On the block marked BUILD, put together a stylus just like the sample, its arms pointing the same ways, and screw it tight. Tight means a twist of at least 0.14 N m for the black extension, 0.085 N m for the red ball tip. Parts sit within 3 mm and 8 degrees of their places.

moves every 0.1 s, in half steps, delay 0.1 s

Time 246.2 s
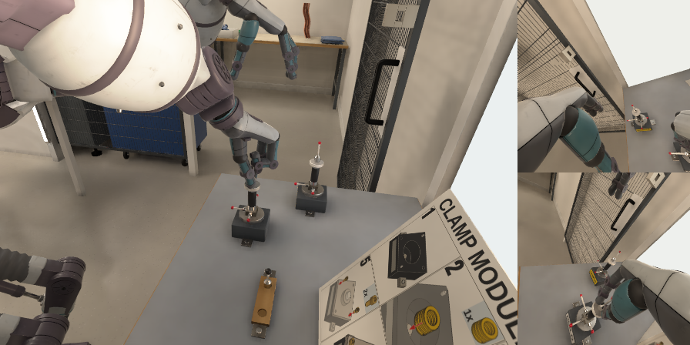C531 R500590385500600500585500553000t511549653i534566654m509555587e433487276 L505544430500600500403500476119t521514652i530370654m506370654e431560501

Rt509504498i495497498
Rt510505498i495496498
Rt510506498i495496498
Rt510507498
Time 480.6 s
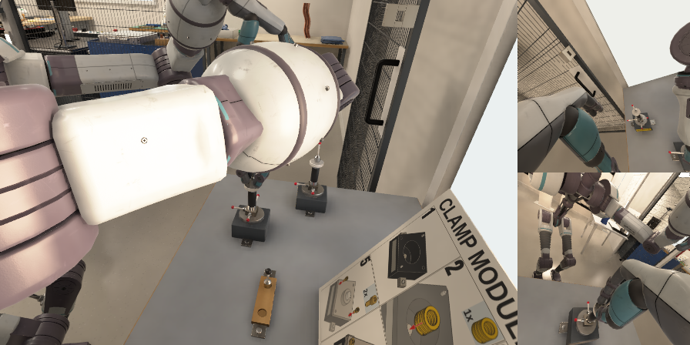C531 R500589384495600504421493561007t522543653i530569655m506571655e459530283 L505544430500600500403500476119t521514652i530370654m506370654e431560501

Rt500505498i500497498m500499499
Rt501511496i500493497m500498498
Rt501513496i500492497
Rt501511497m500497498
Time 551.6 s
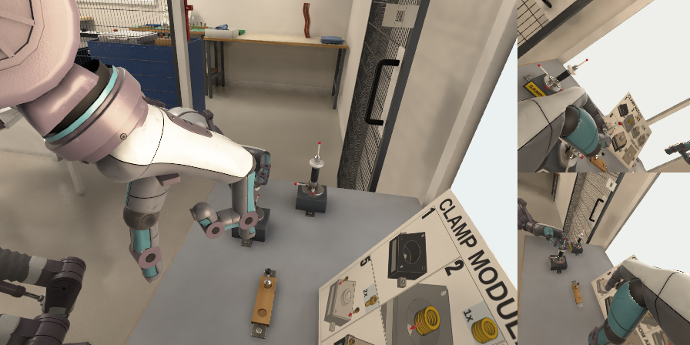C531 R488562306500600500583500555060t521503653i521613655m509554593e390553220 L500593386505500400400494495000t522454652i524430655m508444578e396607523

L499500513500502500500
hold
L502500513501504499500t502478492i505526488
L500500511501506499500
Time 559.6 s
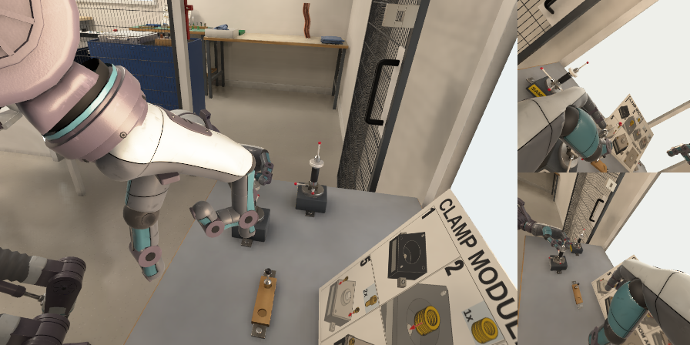C531 R488562306500600500583500555060t521503653i521613655m509554593e390553220 L500593387511501401401495489011t522464653i523419655m509446593e393615520

L494502497497466500500e455630406
L494500497497464500500
L494498497499464499500
L493500496500464500500
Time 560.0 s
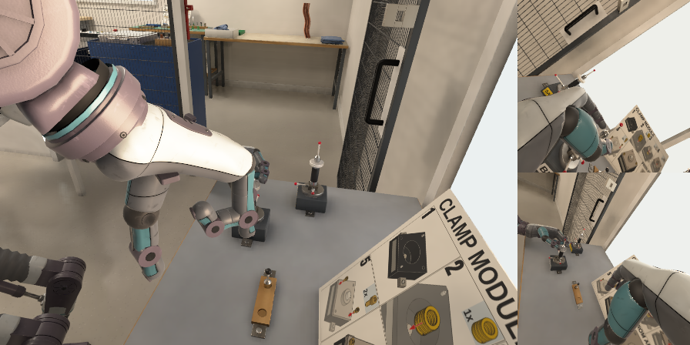C531 R488562306500600500583500555060t521503653i521613655m509554593e390553220 L500593387529501404404495471012t522464653i523419655m509446593e384639504

L494500494500466500500
L494500492499468499500
L496500493499472499500e480552408
L496500493499476499500
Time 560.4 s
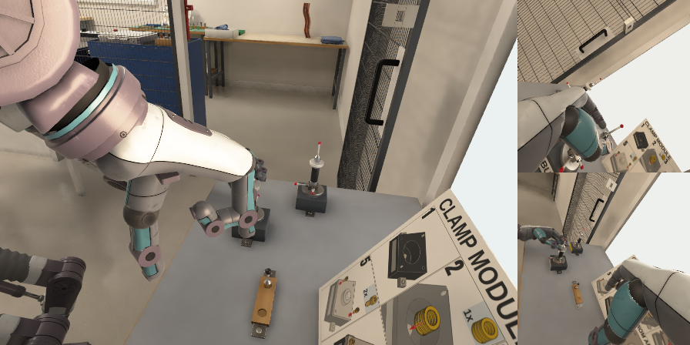C531 R488562306500600500583500555060t521503653i521613655m509554593e390553221 L500593388551501414414496449012t522464653i523419655m509446593e378655484

L497498494500482500500
L497500494500488500500
L499498496500494500500
hold
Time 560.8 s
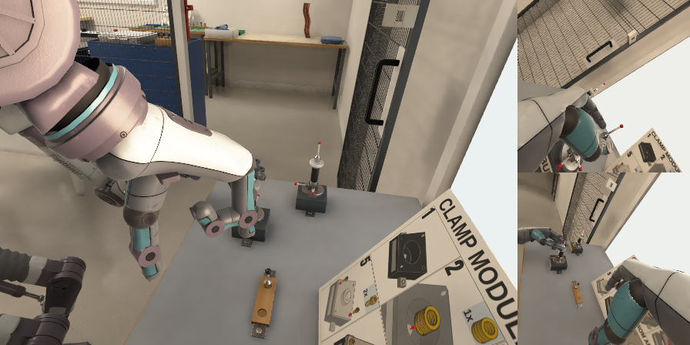C531 R488562306500600500583500555060t521503653i521613655m509554593e390553221 L499592387563500423423496437011t522464653i523419655m509446593e375661472

hold
hold
L500502497
hold
hold
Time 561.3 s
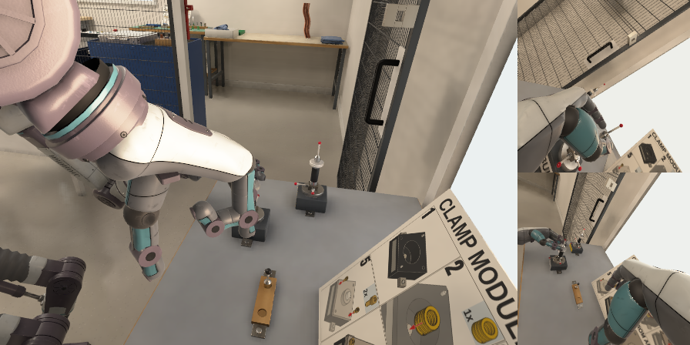C531 R488562306500600500583500555060t521503653i521613655m509554593e390553221 L499593387564500423423496436011t522464653i523419655m509446593e375661471

hold
Lt500497500i501503500
Lt500496500i501505500
hold
Lt499496500i500505500
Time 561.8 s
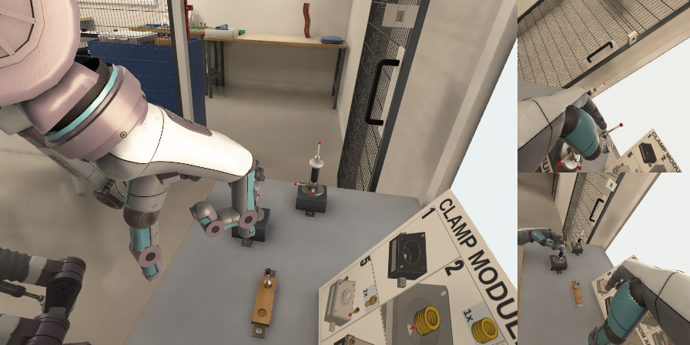C531 R488562306500600500583500555060t521503653i521613655m509554593e390553221 L499593387564500423423495436007t522462653i524423655m509446593e375661471

Lt499496500i500504500
Li500505500
Lt500501500i501505500
Lt500499500i500501500
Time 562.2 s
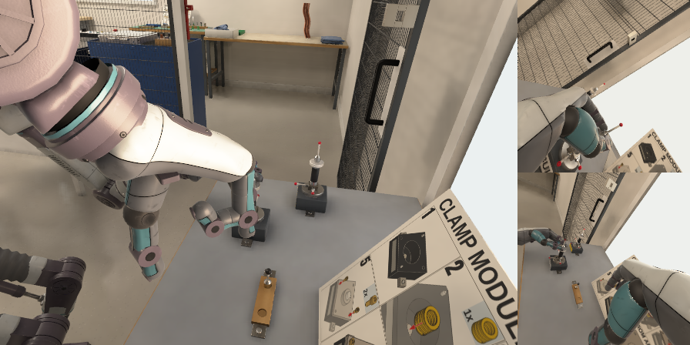C531 R488562306500600500583500555060t521503653i521613655m509554593e390553221 L499593387564500423423495436002t522459653i524427655m509446593e375661471

Lt500495498i501504498m500500498
Lt500490497i501507497m500501496
Lt500489497i501508497
Lt500491498m500500496
Lt500495499i501505499m500500496
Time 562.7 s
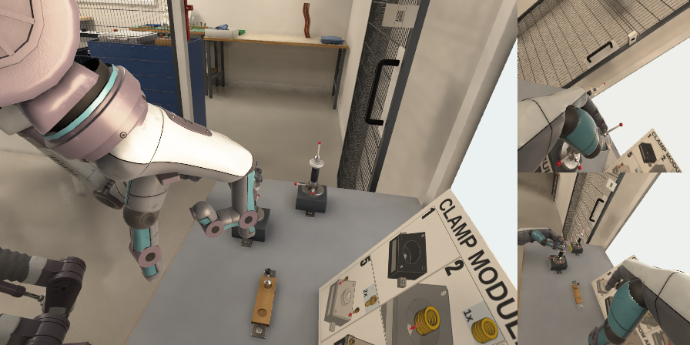C531 R488562306500600500583500555060t521503653i521613655m509554593e390553220 L499593387564500423423495436000t522458653i524428655m509446590e375661471

Lt500497499i500503499m500500496
Lt500496499m500500496
hold
Lm500499498
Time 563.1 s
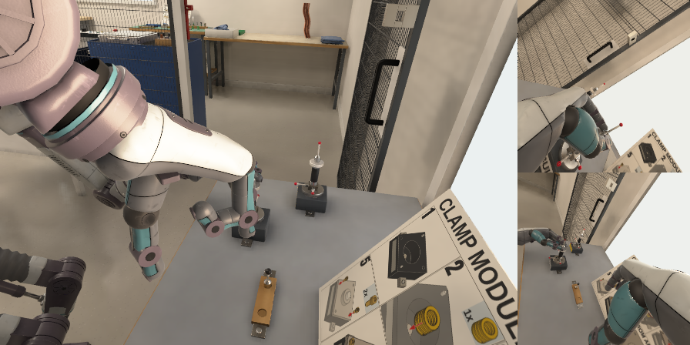C531 R488562306500600500583500555060t521503653i521613655m509554593e390553221 L499593387564500423423495436001t522458653i524428655m509446585e375661471

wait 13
L499500501
hold
L499502504
hold
L497500503
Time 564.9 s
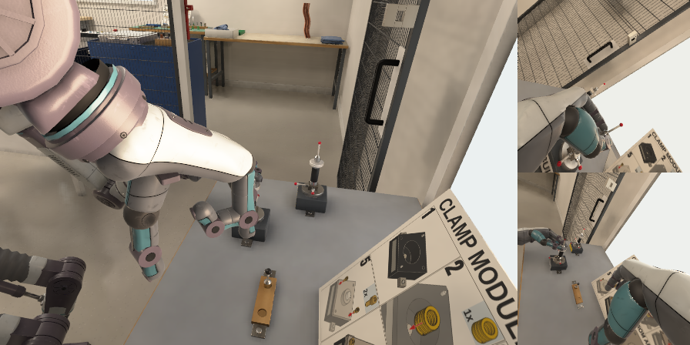C531 R488562306500600500583500555060t521503653i521613655m509554593e390553220 L499593387564500423423495436002t522459653i524428655m509445583e375661471

Lt500494498i501505498m500500499
Lt500493498i501506498m500499498
Lt500492498i501508498m500499497
Lt500491498i501509498
Lt500490497m500500498
Li502510497
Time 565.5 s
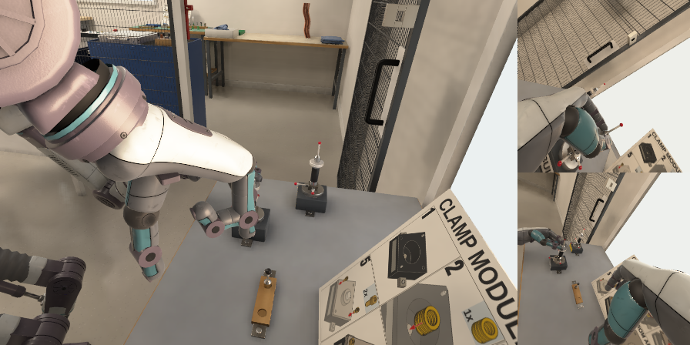C531 R488562306500600500583500555060t521503653i521613655m509554593e390553221 L499593387564500423423495436002t522458653i524428655m509444580e375662471

Lt501489497i502511497
Lt501483495i503517494
Lt502475491i504524490
Li504525490
Lt502475491
Li505525490
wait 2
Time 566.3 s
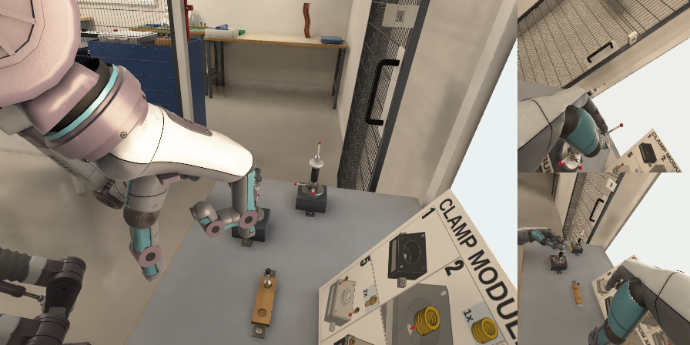C531 R488562306500600500583500555060t521503653i521613655m509554593e390553221 L499593387564500423423495436000t522457653i528429655m509444579e375662471

L501500501500502500500t504474490
L501498501500504500500t504475490i490519490
L501498501501506499500
Lt505473490i491520490
